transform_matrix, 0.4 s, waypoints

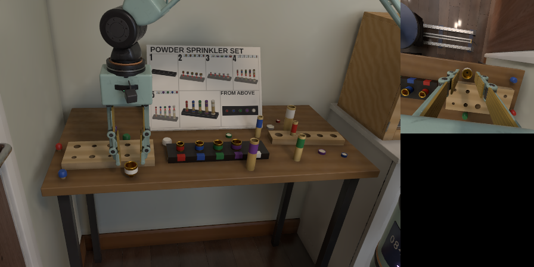R 838 -265 872, 0 0 -100, 100 0 0, 51. Base. Camera 808 509 1368, -18 -86 -48, -98 17 6
matrix: -0.001 1.000 0.000 0.838 1.000 0.001 0.000 -0.265 0.000 0.000 -1.000 0.872; gripper: 0.051
base: 0.000 0.000 0.000

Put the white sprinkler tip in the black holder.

matrix: -0.001 1.000 0.002 0.838 1.000 0.001 0.000 -0.264 0.000 0.002 -1.000 0.845
